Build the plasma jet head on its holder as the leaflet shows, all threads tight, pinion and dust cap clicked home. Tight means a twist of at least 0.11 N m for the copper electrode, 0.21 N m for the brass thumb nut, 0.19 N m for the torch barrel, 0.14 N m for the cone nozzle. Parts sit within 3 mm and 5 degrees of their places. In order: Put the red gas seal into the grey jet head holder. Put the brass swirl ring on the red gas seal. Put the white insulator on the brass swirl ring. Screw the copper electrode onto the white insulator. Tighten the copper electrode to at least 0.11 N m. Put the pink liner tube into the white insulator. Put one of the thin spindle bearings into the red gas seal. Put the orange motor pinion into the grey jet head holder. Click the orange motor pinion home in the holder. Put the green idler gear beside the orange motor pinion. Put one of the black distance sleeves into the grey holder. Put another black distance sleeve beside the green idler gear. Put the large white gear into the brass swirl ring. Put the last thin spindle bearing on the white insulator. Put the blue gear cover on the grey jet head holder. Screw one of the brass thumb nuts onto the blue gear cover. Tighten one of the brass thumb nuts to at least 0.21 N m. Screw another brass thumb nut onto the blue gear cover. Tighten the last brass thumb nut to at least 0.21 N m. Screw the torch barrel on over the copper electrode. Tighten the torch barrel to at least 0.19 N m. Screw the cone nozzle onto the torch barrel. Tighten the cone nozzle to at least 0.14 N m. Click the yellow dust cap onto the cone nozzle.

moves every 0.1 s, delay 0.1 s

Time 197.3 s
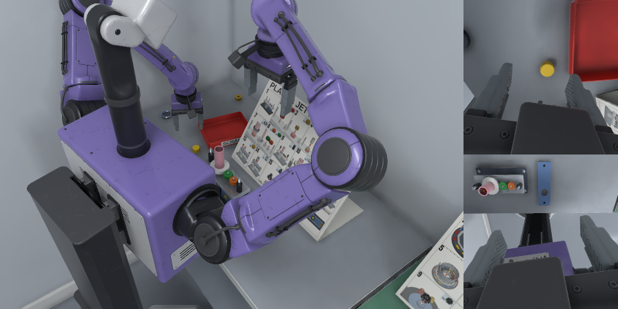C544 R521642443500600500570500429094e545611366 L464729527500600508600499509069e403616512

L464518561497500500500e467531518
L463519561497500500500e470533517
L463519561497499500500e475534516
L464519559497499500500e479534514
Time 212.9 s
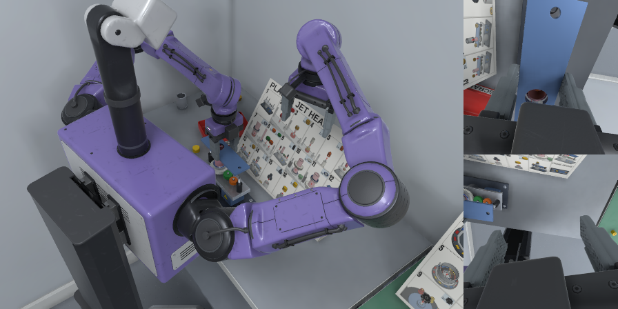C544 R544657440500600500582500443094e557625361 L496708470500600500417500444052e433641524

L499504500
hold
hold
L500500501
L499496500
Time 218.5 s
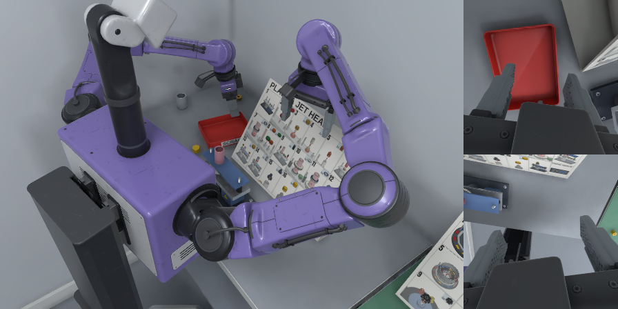C544 R544657440500600500582500443094e557625361 L505720542522597503516499401063e410654531

L507525567502474495500
L507525567502474495500e515514501
L507525567503474495500e520516501
L507525567503474495500e524517500
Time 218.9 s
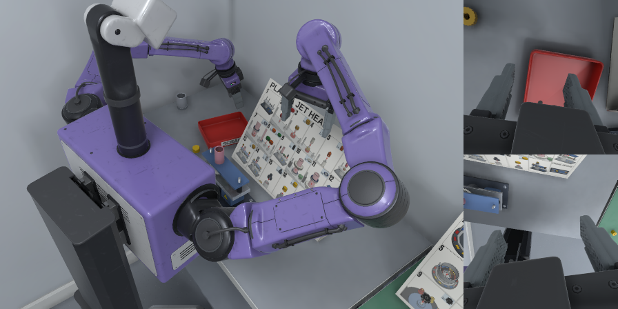C544 R544657440500600500582500443094e557625361 L507727560525596510540499408063e415658531

L507525567504474495500e529517499
L507524566504474495500e533518497
L507523561504477496500e535518495
L506519552504480496500e534518493
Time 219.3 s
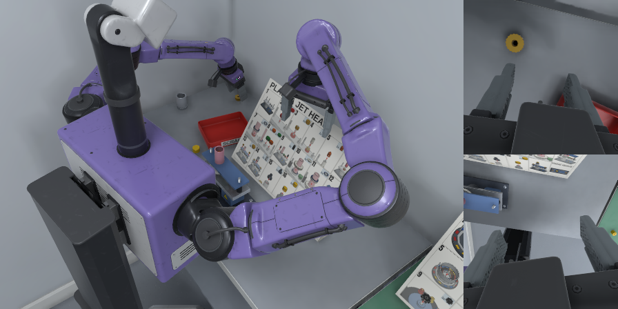C544 R544657440500600500582500443094e557625361 L510736584525595521566499425063e425663530

L505514538504485497500e528515494
L504507522
L502503510
hold
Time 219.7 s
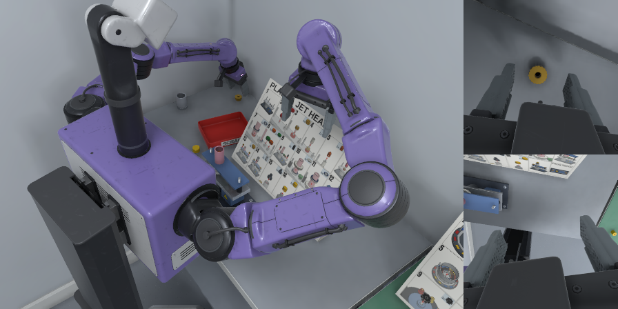C544 R544657440500600500582500443094e557625361 L510738591524594526573500432063e431667529

hold
hold
hold
hold
L500500499500500500478
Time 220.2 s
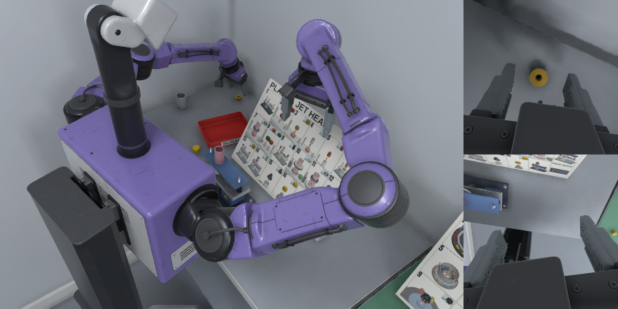C544 R544657440500600500582500443094e557625361 L511739591524593526573500432063e431667529

hold
L500500500
hold
L500502500
L500510499
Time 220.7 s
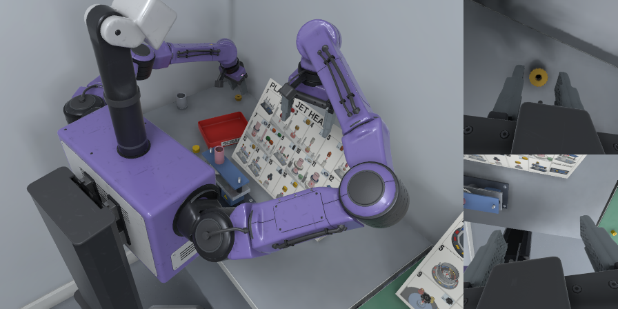C544 R544657440500600500582500443094e557625361 L511739591524593526573500432041e432667529

L500519499
L500524499
L500522500
L500516500
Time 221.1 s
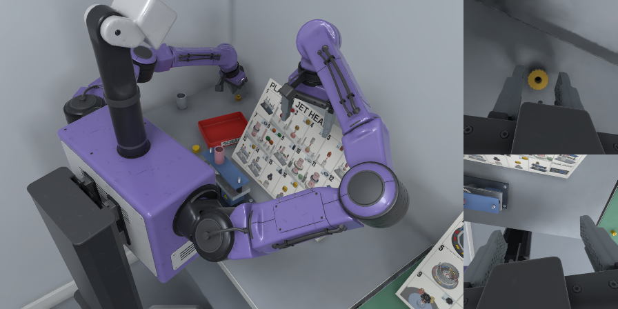C544 R544657440500600500582500443094e557625361 L511745591524593526573500432041e433670528

hold
L500503500
hold
hold
L500500500500500500460
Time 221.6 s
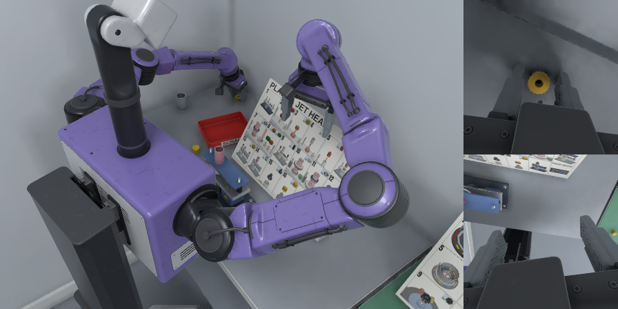C544 R544657440500600500582500443094e557625361 L511747591524593526573500432041e434671528

hold
hold
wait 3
L500498499
L498487494500496500500
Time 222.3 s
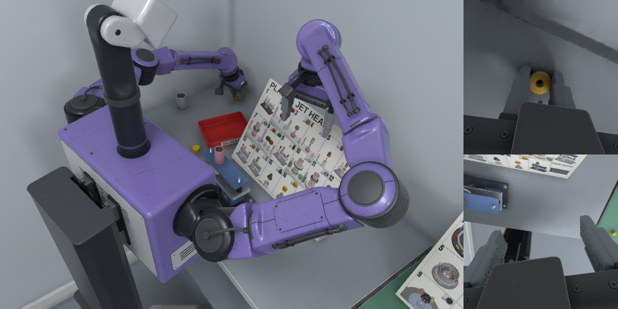C544 R544657440500600500582500443094e557625361 L511747591524593526573500432027e434671528

L496474487500492500500
L493466471500485500500e473469508
L488465455500480500500e467464507
L485467442500476500500e468464505
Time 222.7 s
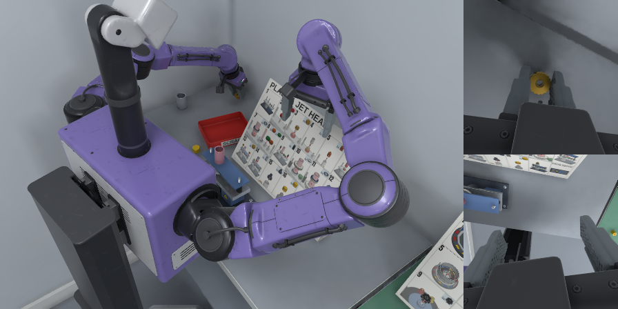C544 R544657441500600500582500443094e557625361 L509739584521593529581500442027e427663530

L483469436499474500500
L483471432499474501500
L483474431499473501500
L482476430500473501500e493468494
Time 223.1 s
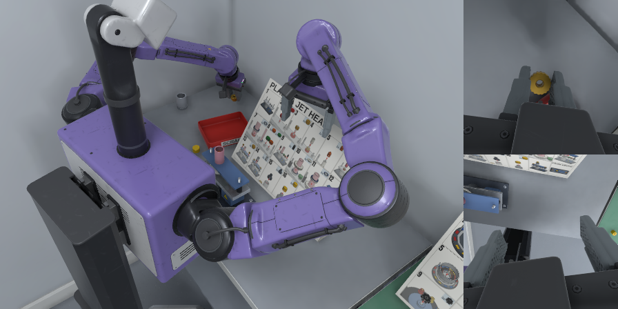C544 R544657440500600500582500443094e557625361 L504729564513593534594499466027e419651530

L482477430500473501500e497470493
L482477429500473501500e502470491
L482476429499473501500e507468489
L481477429499473501500e511466486
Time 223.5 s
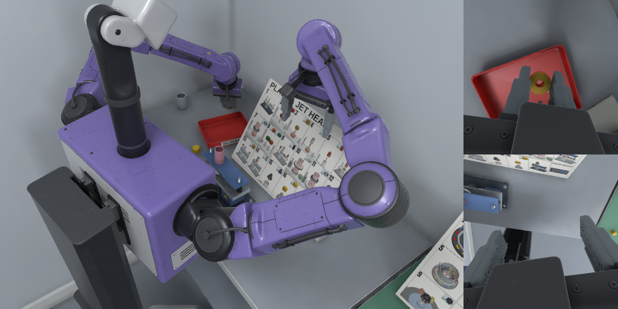C544 R544657440500600500582500443094e557625361 L499723544504593536600499491027e419642527

L482477428500473501500e514463483
L481477428500473501500e517462479
L482477428500473501500e521455471
L482477428500473501500e524445459
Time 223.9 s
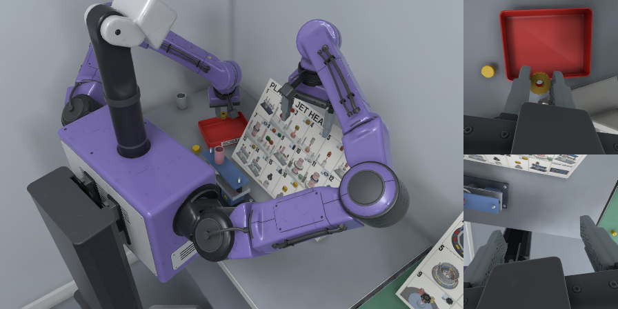C544 R544657440500600500582500443094e557625361 L493715519492593535597499523027e423630521

L482478427499473501500e526436443
L482481429499473501500e527431425
L483488433499474501500e526436413
L486501447500477500500e527453418
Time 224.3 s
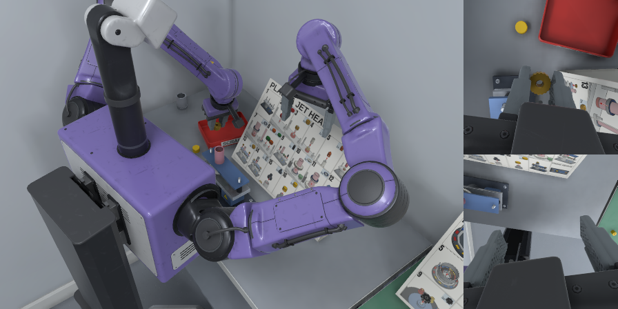C544 R544657441500600500582500443094e557625361 L488709500483594531589500546027e432609501

L490513462500481500500e526472434
L494515479500487500500e519487458
L498510490
hold
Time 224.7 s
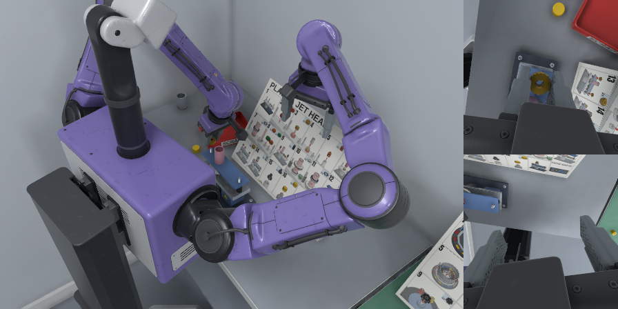C544 R544657440500600500582500443094e557625361 L485712487477593528578500563027e438602484

hold
hold
hold
hold
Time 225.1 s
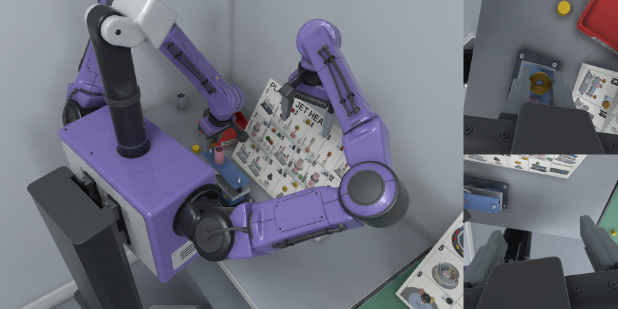C544 R544657440500600500582500443094e557625361 L485712487477593527577500564027e439602484

hold
L500503500
L499506500e505500493
L499509500e507499490
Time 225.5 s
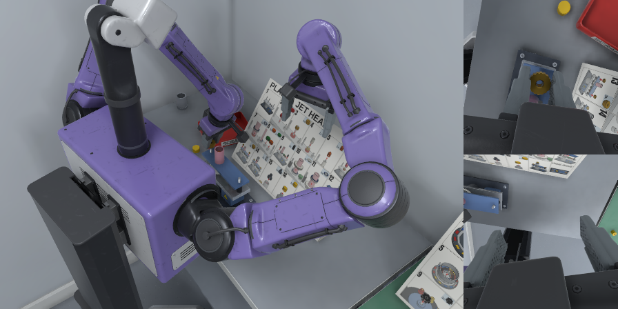C544 R544657440500600500582500443094e557625361 L485713487477593527577500564027e439603483

L500510500e509499488
L500512500e510501489
L500513500e511502489
L500510500
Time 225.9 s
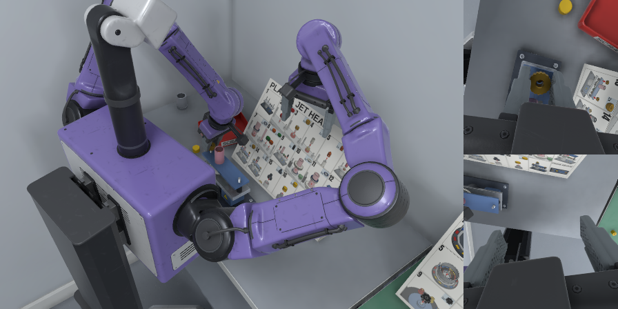C544 R544657440500600500582500443094e557625361 L485717487477593527577500564027e442603480

hold
hold
hold
hold
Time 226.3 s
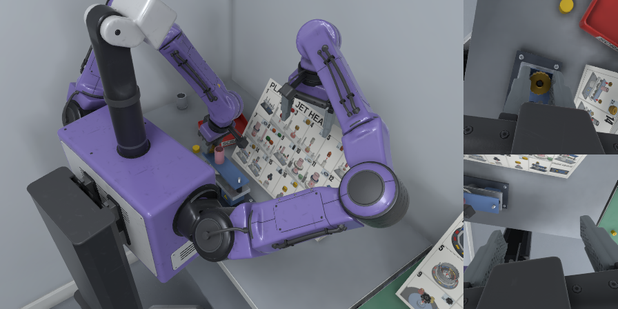C544 R544657440500600500582500443094e557625361 L485718487477593528577500564027e443603478

L500502499500500499510
L500502499500500499506
hold
hold
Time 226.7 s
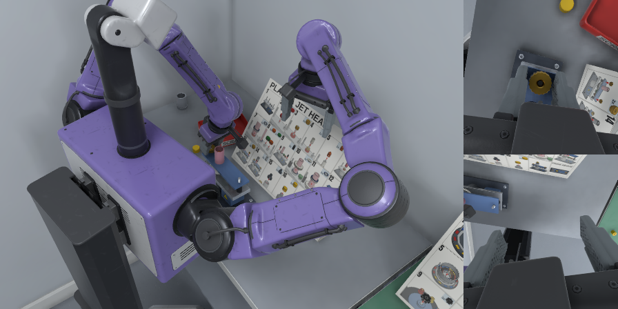C544 R544657440500600500582500443094e557625361 L485718487477593528577500564033e443603478

L500499500499500499500
L501500500494500496500e491497505
L501500499489500492500
L501501498486500488500
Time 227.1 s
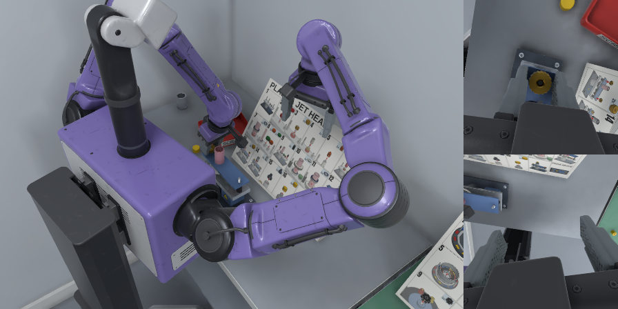C544 R544657440500600500582500443094e557625361 L485718487481595523577500564033e441602480

L501501498484500486500
L501502498483500486500
L502502498484496486500
L501502498489478489500
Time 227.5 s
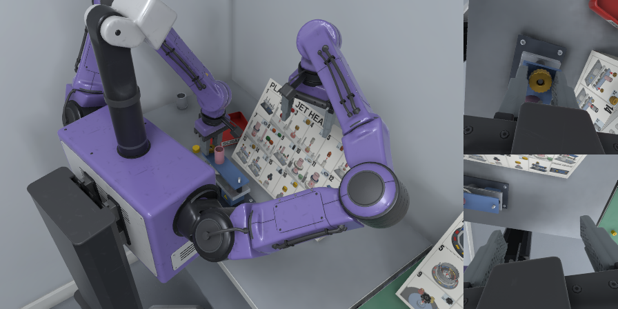C544 R544657440500600500582500443094e557626361 L485719486495600506577500564033e431603490

L501501499494457494500e502489475
L500500499498441498500e518483443
L501500499500432499500e527484425
L502499500501429499500e527491425
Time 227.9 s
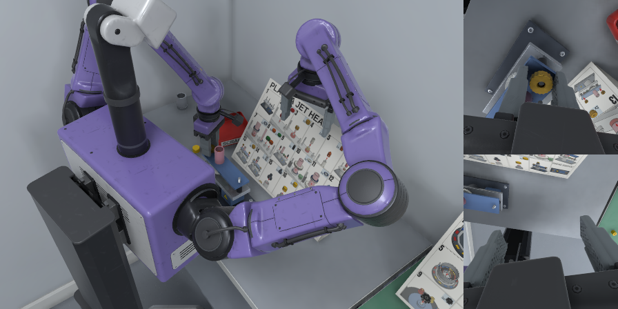C544 R544657441500600500582500443094e557625361 L485719486499600499533501594033e434599478

L502499501501431499500e527499425
L501500502500450499500e520503443
L501500502500471499500
hold
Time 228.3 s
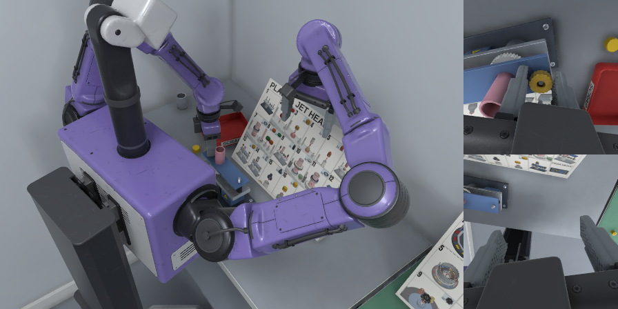C544 R544657440500600500582500443094e557625361 L485719486500600500473500596033e441599459

hold
L500500500
hold
L499500500500500500467
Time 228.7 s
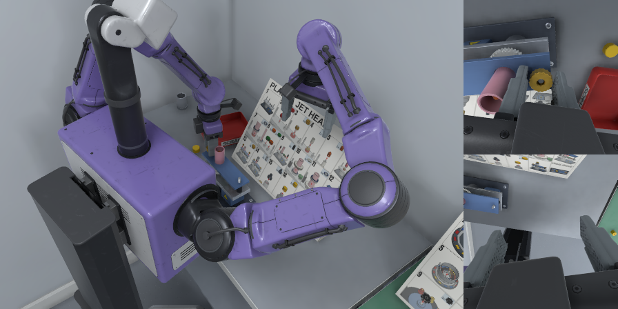C544 R544657440500600500582500443094e557625361 L486719486500600500470500595033e441599458

hold
hold
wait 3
L499501499500504500500
L499501499500522500500
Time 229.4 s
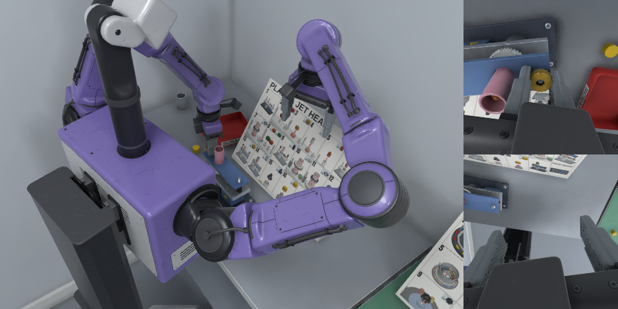C544 R544657440500600500582500443094e557625361 L486719486500600500470500595026e441599458

L499501499500543500500
L499501499500560500500
L499501499500568500500e489498535
L499501499500571500500
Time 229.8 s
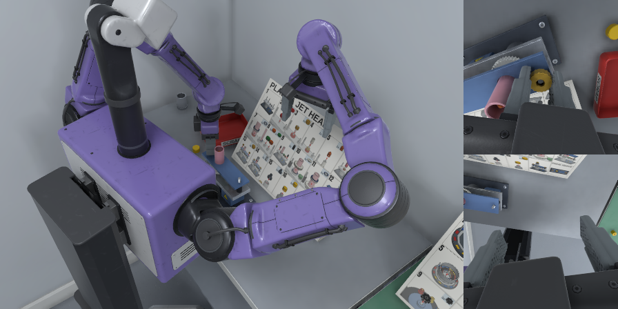C544 R545657440500600500582500443094e557625361 L486719486500600500523500597026e439598465

L499501500500573500500
L499501500500573500500e486503540
L499501500500573500500
L500501500499573500500
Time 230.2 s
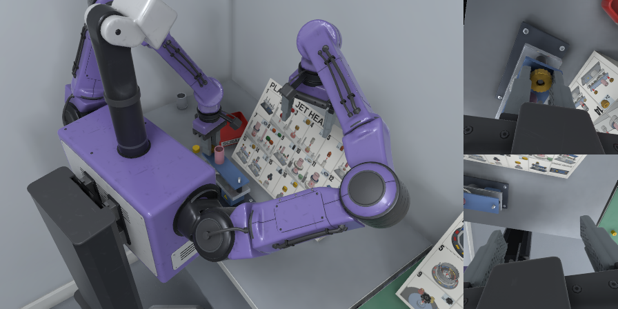C544 R544657440500600500582500443094e557625361 L486719486500600501580500561026e435598476

L500501500499573500500
L500501500499573500500e485513543
L500501500500573500500
L500501500500573500500
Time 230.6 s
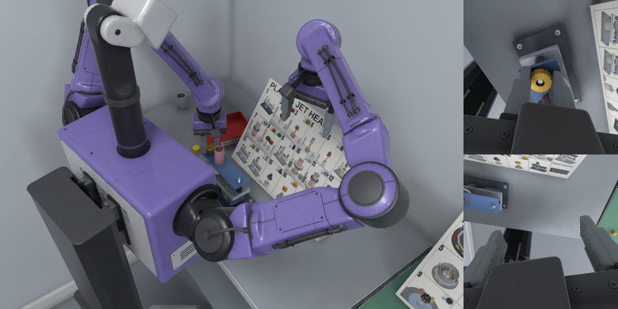C544 R544657440500600500582500443094e557625361 L486719486500600500599500486026e430601488

L500501500500573500500e485521544
L500501500500573500500
L500501500500573500500
L500501500500573500500e487528540
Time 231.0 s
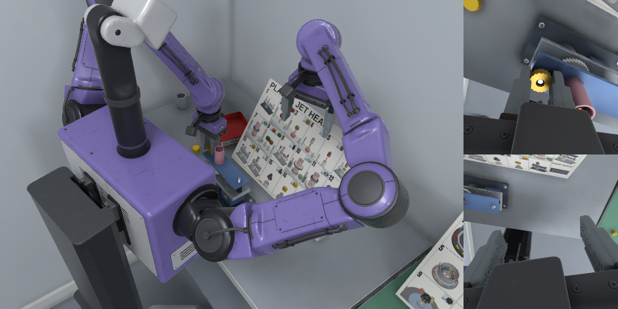C544 R544657441500600500582500443094e557625361 L485719486500600500560500420026e426607501

L500501500500573500500
L500501500500573500500
L500501500500573500500e490531531
L500501500500573500500
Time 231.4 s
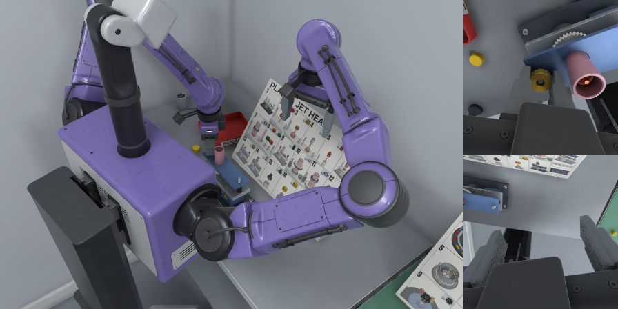C544 R544657441500600500582500443094e557625361 L485719486500600500484500401026e422616512

L500501500500573500500e491532526
L500501500500573500500
L500501500500573500500e493530521
L500501499500572500500
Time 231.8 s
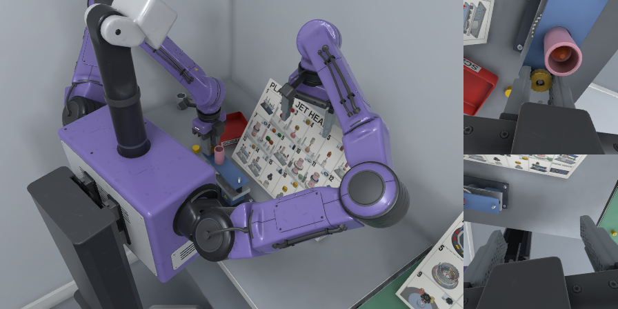C544 R544657440500600500582500443094e557625361 L486719486500600500419500442026e419625519

L500501499500572500500e495528517
L500501499500573500500
L500501499500573500500
L500501499500573501500e496527513
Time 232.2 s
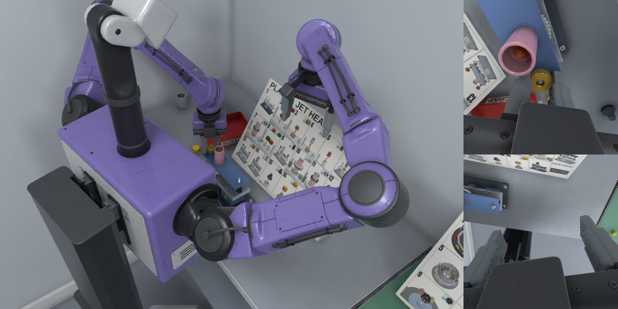C544 R544657441500600500582500443094e557625361 L486719486500600500401500516026e418633524

L500501499500573501500
L499501500500573501500
L500501500499573500500
L499501500499573500500e496523508
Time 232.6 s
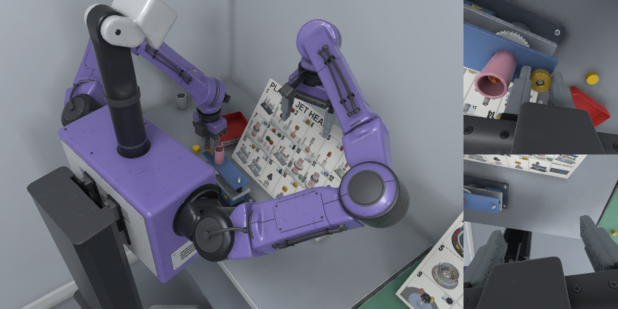C544 R544657440500600500582500443094e557625361 L486719486500600500442500582025e417641527

L499501500500569500500
L499501500500551500500
hold
hold
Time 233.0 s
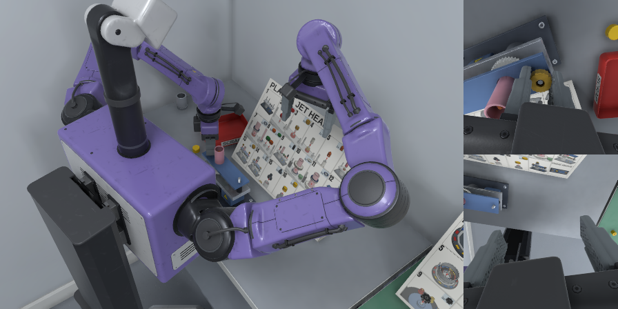C544 R544657440500600500582500443094e557625361 L486719486500600500507500600025e416645529

hold
hold
hold
L499500500500500501510
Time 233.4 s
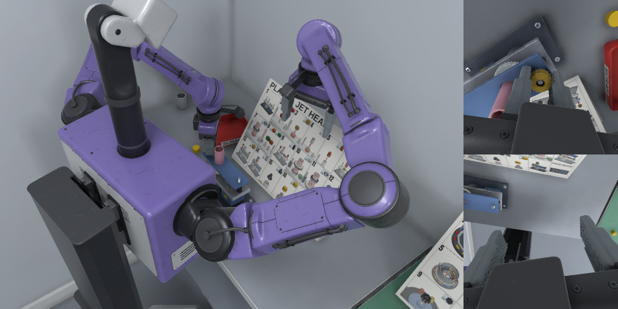C544 R544657440500600500582500443094e557625361 L486719486501600500513500599025e416646529

L499500500500500501507
hold
L500500500500500500500
L500500500500496500500
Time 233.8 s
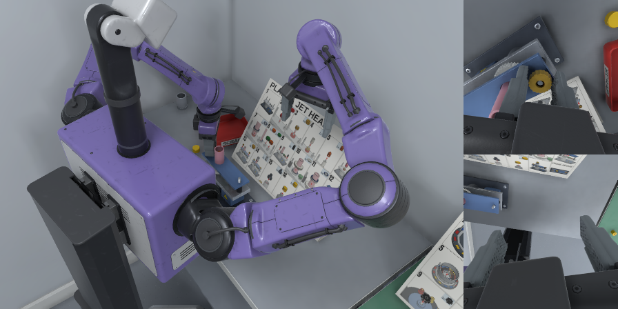C544 R544657440500600500582500443094e557625361 L486720486500600500513500599032e416646529

L500500500500477500500e500497499
L500500500500456500500
L500500500500438500500
L500500500500430500500e503481493
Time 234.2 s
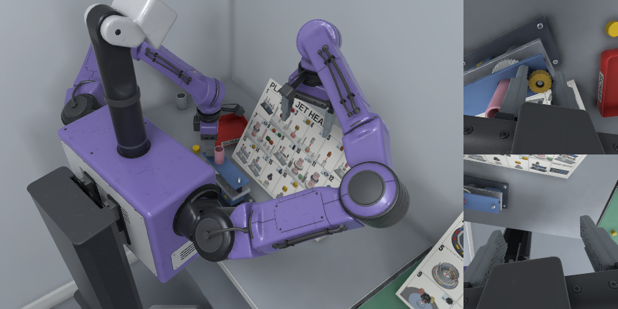C544 R544657440500600500582500443094e557625361 L486720486500600500486500599032e416643528

L500500500500427500500
L500499500500426500500
L500499500500425500500e503477490
L500499500500425500500
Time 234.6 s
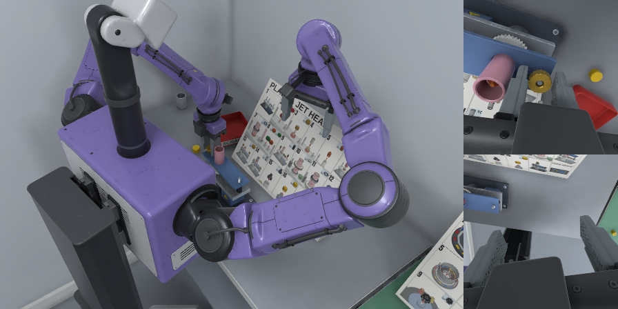C544 R544657440500600500582500443094e557625361 L486720486500600500414500551032e417636525

L500500500500425500500e505477488
L500500500500426500500
L500500500500426500500e506475485
L500500500500425500500
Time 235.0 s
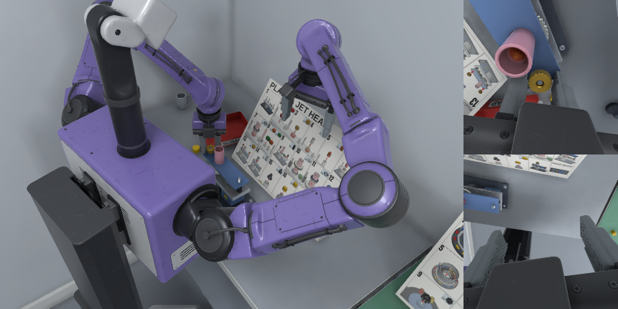C544 R544657440500600500582500443094e557625361 L486720486500600500404500472032e418628521

L500500500500425501500e508473481
L500500500500425501500
L500499500500425500500e509472476
L500499500500425500500
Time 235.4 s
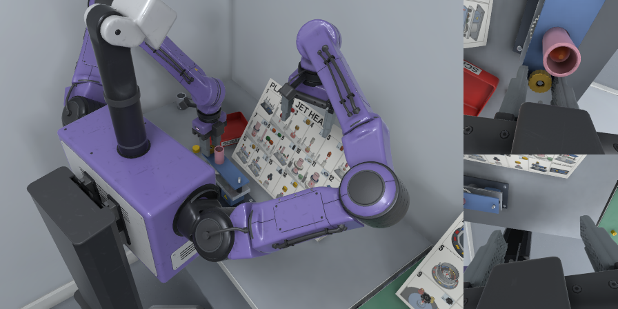C544 R544657440500600500582500443094e557625361 L486720486500600500455500411032e421619515

L500499500500426500500e510472471
L500500500500426500500
L500500500500426500500e512473466
L500499500500425500500
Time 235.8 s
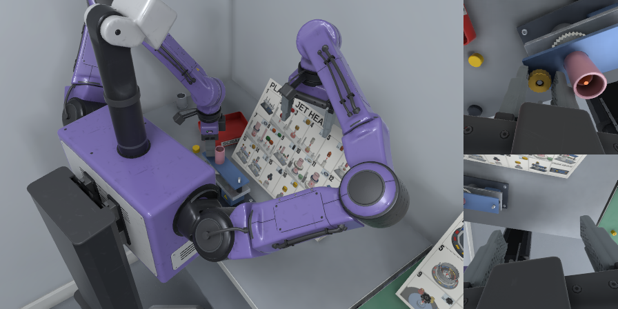C544 R544657440500600500582500443094e557625361 L486720486500600500524500403032e425610505

L500499500500425500500e513477462
L500499501500425500500
L500500501500426500500
L500500501500426500500e515484460
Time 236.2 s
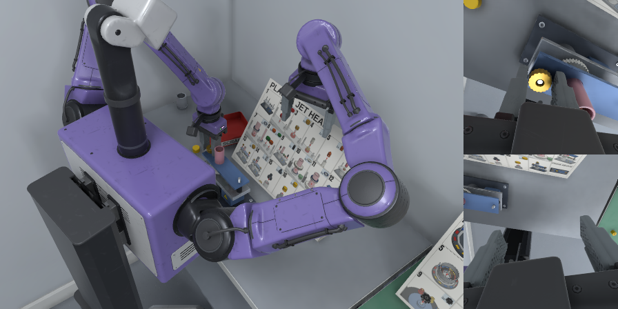C544 R544657440500600500582500443094e557625361 L485720486500600500587500451032e429603492

L501500500500426500500
L501499500500425500500
L500500500500425500500e514492461
L500500500500426500500
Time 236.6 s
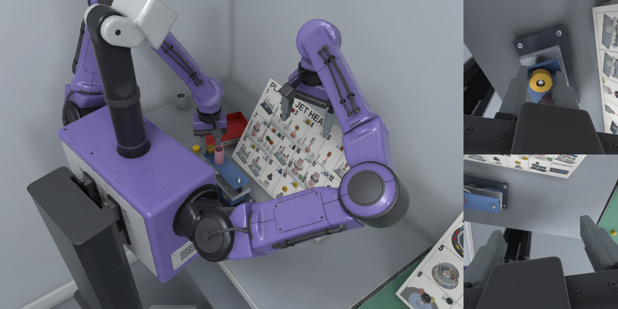C544 R544657440500600500582500443094e557625361 L486720486500600500592500540032e434599479

L500500500500426500500
L500500501500426500500
L500499501500426500500e513500464
L501499500500430500500
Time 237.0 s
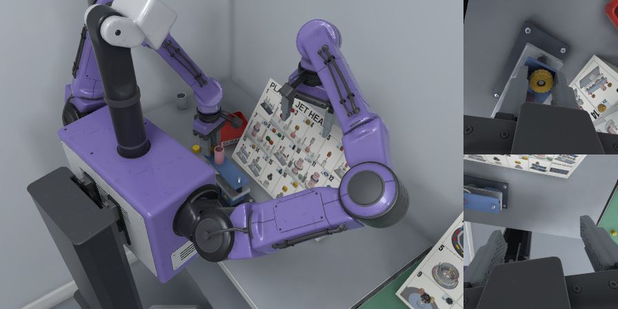C544 R544657440500600500582500443094e557625361 L486720486500600500534500594032e438598467

L500500500500448500500
L500500500
hold
hold
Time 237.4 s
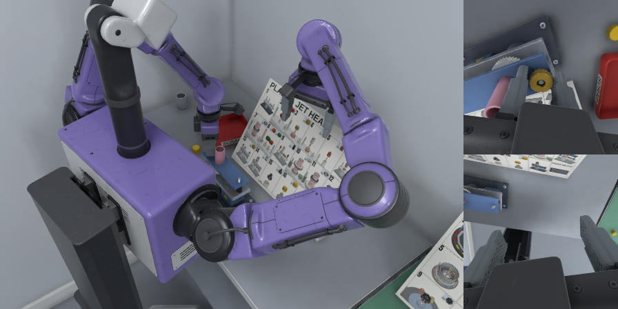C544 R544657440500600500582500443094e557625361 L486720486500600500491500600032e440598461

hold
hold
hold
L500500500500500500468
